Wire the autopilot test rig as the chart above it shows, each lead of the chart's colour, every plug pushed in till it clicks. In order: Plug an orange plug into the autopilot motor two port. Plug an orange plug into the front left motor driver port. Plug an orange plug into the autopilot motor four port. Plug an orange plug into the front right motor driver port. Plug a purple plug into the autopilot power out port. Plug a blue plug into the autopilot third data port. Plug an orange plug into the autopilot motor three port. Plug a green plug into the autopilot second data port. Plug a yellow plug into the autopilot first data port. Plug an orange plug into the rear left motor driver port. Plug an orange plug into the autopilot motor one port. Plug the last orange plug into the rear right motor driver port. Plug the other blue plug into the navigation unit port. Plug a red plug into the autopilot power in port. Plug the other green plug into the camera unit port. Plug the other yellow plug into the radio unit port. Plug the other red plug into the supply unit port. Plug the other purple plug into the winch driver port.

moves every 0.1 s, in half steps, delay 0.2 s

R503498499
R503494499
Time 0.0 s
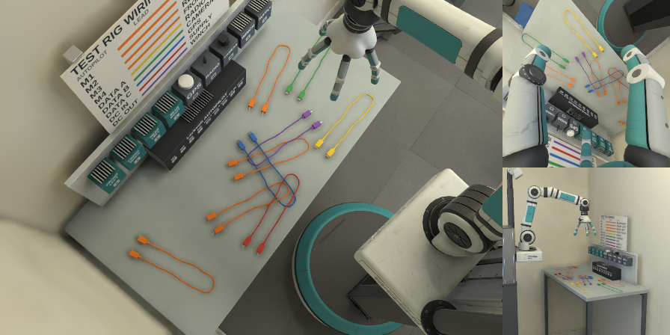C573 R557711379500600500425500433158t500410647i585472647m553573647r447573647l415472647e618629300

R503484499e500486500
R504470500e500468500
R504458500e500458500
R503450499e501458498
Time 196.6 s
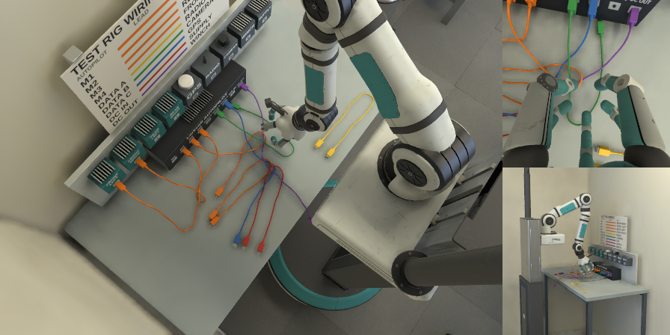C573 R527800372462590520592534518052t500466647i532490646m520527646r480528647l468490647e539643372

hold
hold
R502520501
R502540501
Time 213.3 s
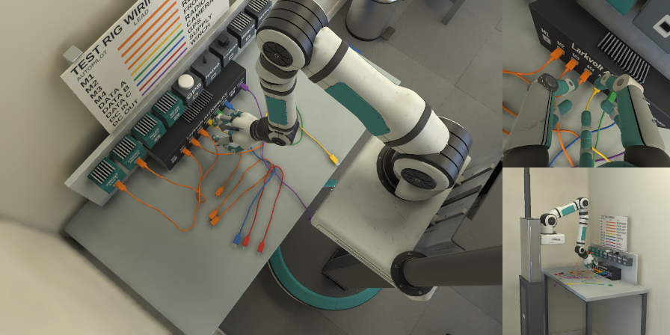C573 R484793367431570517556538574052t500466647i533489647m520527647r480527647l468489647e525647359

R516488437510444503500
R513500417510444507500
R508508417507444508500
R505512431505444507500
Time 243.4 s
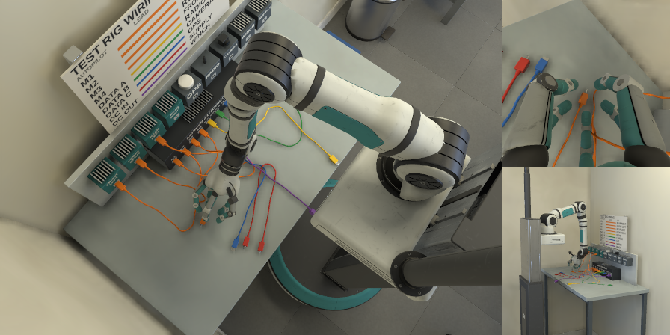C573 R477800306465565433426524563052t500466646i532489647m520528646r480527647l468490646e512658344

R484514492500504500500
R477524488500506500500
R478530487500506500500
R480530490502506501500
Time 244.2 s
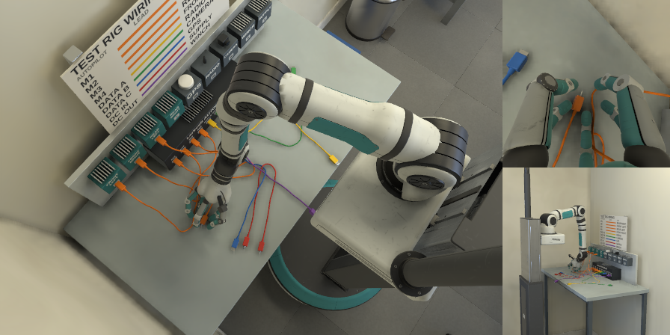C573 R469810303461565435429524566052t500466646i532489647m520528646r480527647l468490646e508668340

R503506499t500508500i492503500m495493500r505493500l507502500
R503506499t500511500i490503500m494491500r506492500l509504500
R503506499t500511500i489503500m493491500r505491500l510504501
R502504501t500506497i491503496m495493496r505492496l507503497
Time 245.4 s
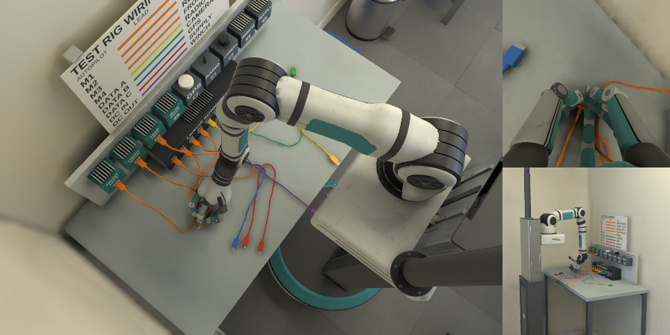C573 R469813303461565435429523566007t500490641i507497640m505508640r496514643l488489643e508671340

R503482499t500508495i488504492m492489492r507481488l516514488
R503480499t500514491i481507485m488482485r512474480l524517481
R502480501t500516489i479507483m487481483r513473478l525517478
R502478501r513473478
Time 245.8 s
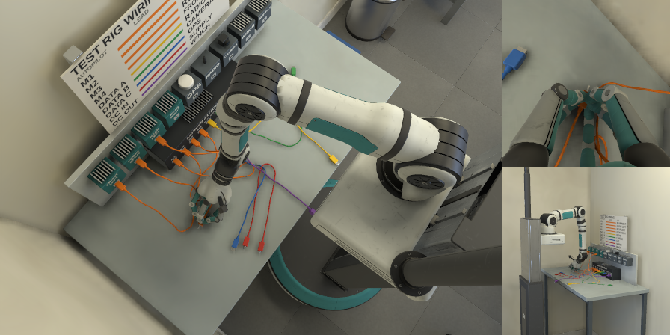C573 R469810303461565435429523567007t500489642i507497640m505508641r496514643l488489644e508668340

R502474501m486481482l525517478
R502472501
R503474499
R503482499r513473478
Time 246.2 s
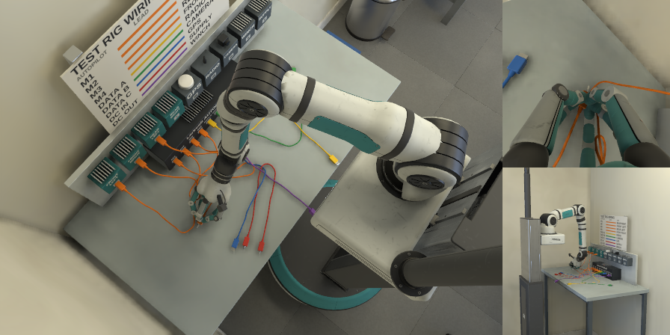C573 R469805303461565435429523567006t500490642i506498640m506508641r497514643l489489643e509663339

hold
hold
hold
R515492496500506500500
R531488491500512500500
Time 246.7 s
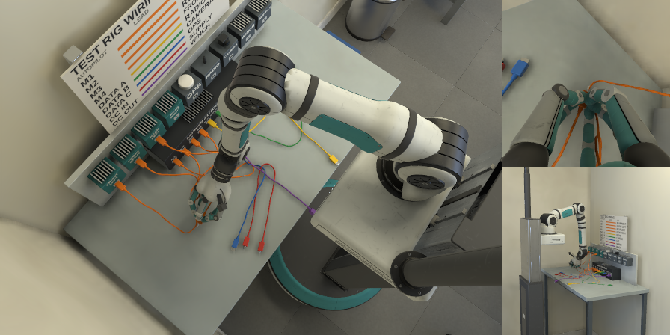C573 R469803303461565435429523566006t500490642i506498640m506508641r497514644l489489643e510661339

R538486488502514501500
R536486487500514500500
R533484488500512500500
R535486488500512500500
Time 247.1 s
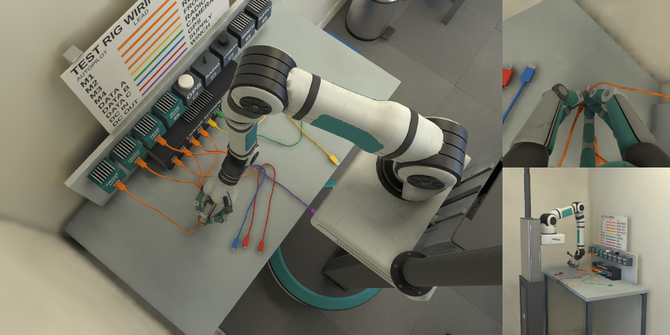C573 R475801301455566439435523572006t500490642i506498640m506508641r497514644l489489643e510658337

R536486487500514500500
R533486488499514502500
R521492493
R509496500500502500500
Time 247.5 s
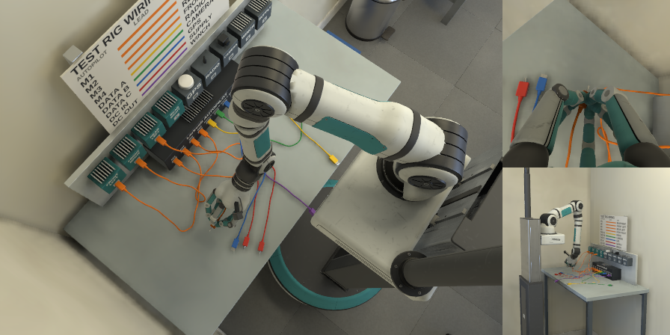C573 R482798298450566444443523579006t500490642i506498640m506508641r497514644l489489643e511655334

hold
R502498501
R502498501
R502490510498506499500
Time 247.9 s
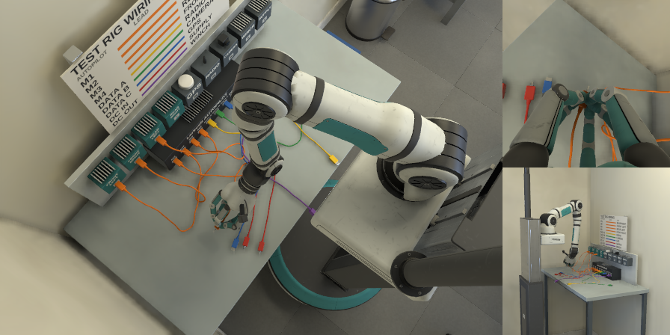C573 R484797298448566445445523580006t500490642i506498640m506508641r497514644l489489643e511655334

R500480522497512496500
R498470535496520494500
R498464548496528494500
R496458565496536494500
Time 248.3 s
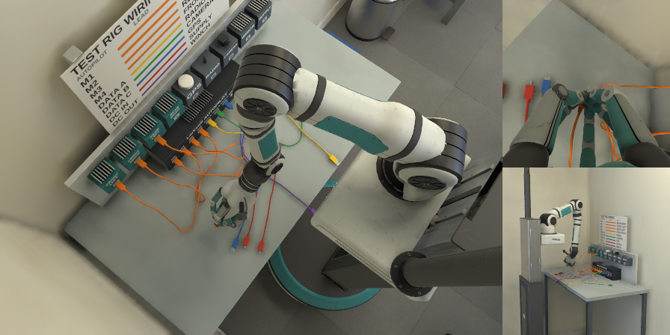C573 R483795302446566448450525583006t500490642i506498640m506508641r497514644l489489643e513651337

R497454577498544495500
R498452589500548500500
R498450597501550507500
R498448602501550512500
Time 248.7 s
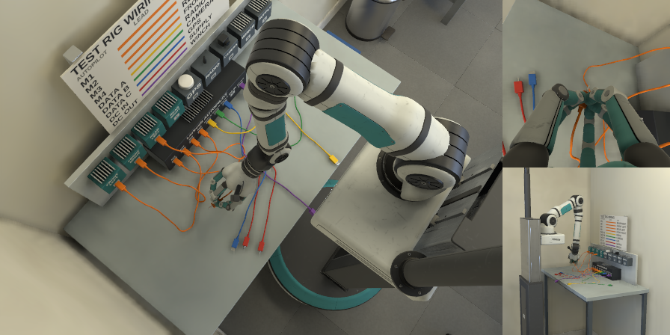C573 R482785317436567464478529593006t500490642i506498640m506508641r497514644l489489643e520640342

R499448600502548514500
R499448600500548518500
R495452598498550517500
R486466589500550513500
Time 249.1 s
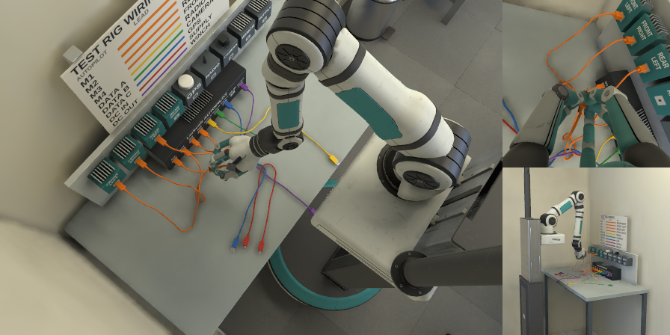C573 R480774340421561490511529595006t500490642i506498640m506508641r497514644l489489643e528634349

R476480575504550509500
R468492551508550502500
R465502529506546496500
R466508510505542494500
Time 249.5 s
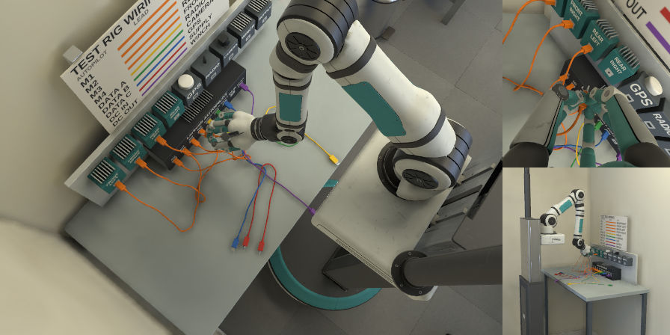C573 R476768360419554521543530585006t500490642i506498640m506508641r497514644l489489643e527632344

R469510500503538495500
R466510496500530496500
R463510497498524495500
R464506504499516497500
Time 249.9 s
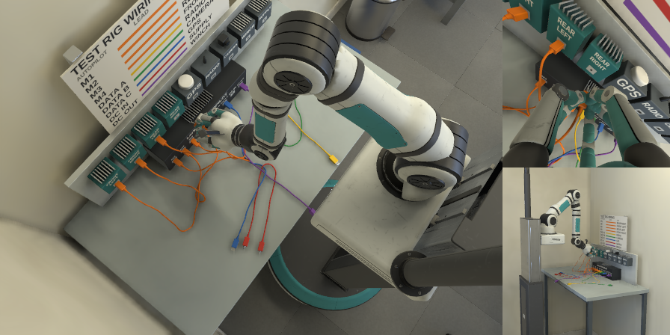C573 R469770363431556545567526570006t500490642i506498640m506508641r497514644l489489643e521633331

R470500510
R485498508500502500500
hold
hold
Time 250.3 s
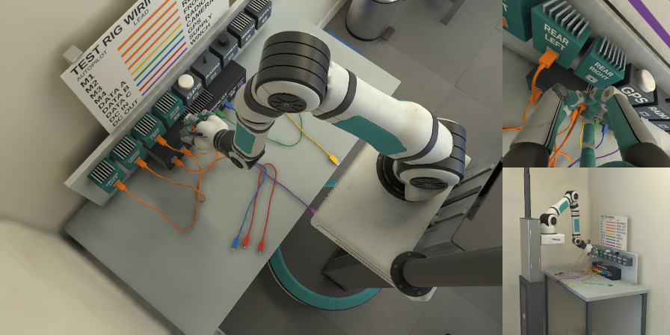C573 R461771364437558551574525563006t500490642i506498640m506508641r497514644l489489643e520635329

hold
hold
R501498503502500501500
R499500506503500504500
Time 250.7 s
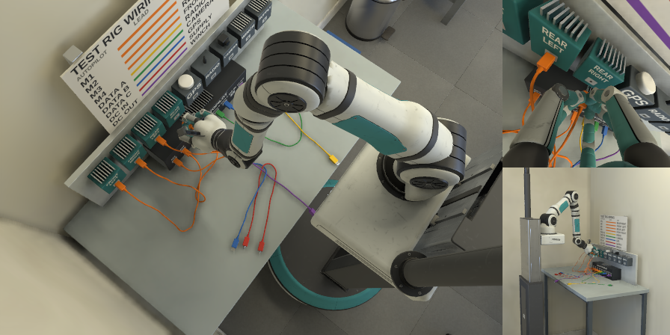C573 R461771364437558551574525562006t500490642i506498640m506508641r497514644l489489643e520635328

R497500505
R495498506
R495496506
R495498506
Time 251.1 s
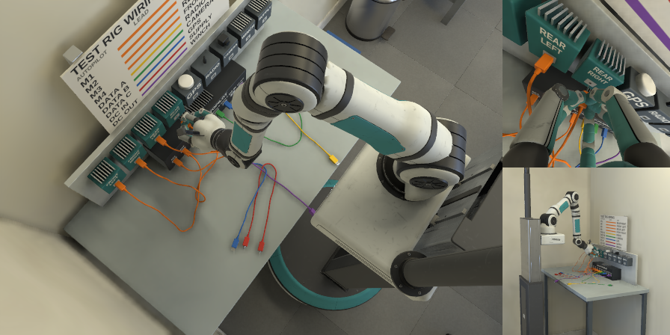C573 R460772365436556552574526563006t500490642i506498640m506508641r497514644l489489643e519636329

R493498510
R492498512
hold
R496496504
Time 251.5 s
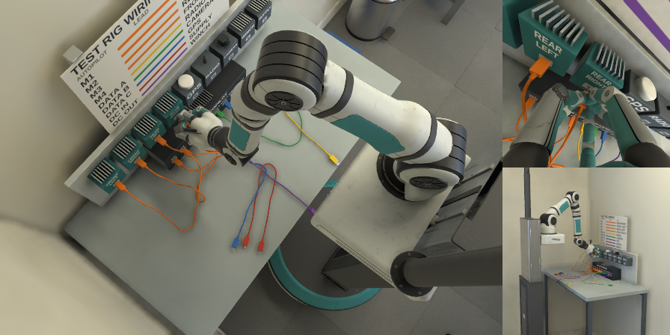C573 R458772367436557552574525563006t500490642i506498640m505508641r497514644l489489643e519636330

hold
hold
R488496510498500499500
R480494517496500496500
R479492516495500493500
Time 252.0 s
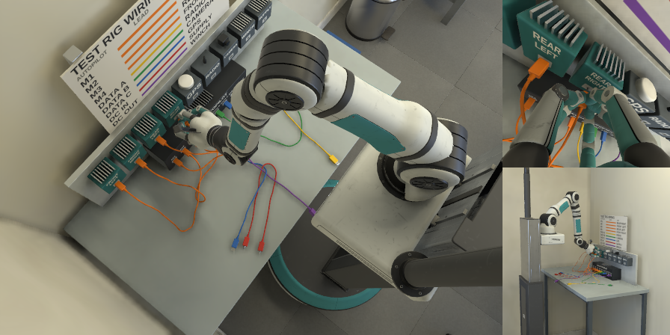C573 R458772367436557552574525563006t500490642i506498640m505508641r497514644l489489643e519636330

R478494518
hold
R488498510499500502500
hold
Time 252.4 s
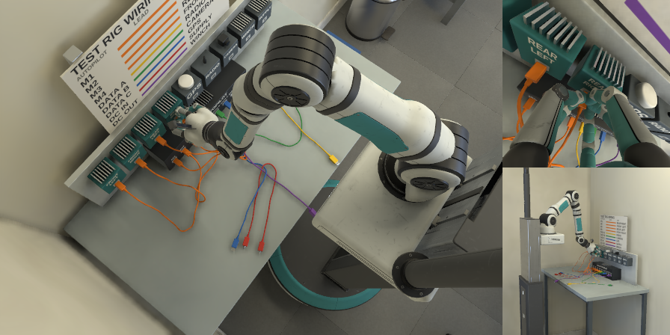C573 R456771369439561550575524562006t500490642i506498640m505508641r497514644l489489643e521634331

hold
R497498505t500508495i489504492m493490492r507485490l514509490
R502498501t500501500i499500500m500499500r500499500l501500500
R505498498t500499500i501500500m500501500r499500500l499500500
